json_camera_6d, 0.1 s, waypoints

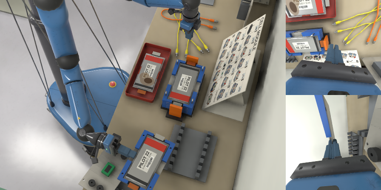R -39 242 1618, 89 38 -24, 3 49 87, 2. L 212 -272 1842, 6 51 86, 56 -73 40, 4. Base. Camera 1677, -2 -48 -87
{"right": {"position": [-0.039, 0.242, 1.618], "rotation": [-0.453, 0.782, -0.427, 0.027, 0.491, 0.871], "gripper": 0.002}, "left": {"position": [0.212, -0.272, 1.842], "rotation": [-0.828, -0.453, 0.330, 0.557, -0.731, 0.395], "gripper": 0.004}, "base": [0.000, 0.000, 0.000]}

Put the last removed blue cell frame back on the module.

{"right": {"position": [0.054, 0.150, 1.665], "rotation": [-0.422, 0.793, -0.439, 0.043, 0.501, 0.864], "gripper": 0.000}, "left": {"position": [0.211, -0.273, 1.842], "rotation": [-0.828, -0.452, 0.331, 0.557, -0.730, 0.396], "gripper": 0.007}, "base": [0.000, 0.000, -0.001]}
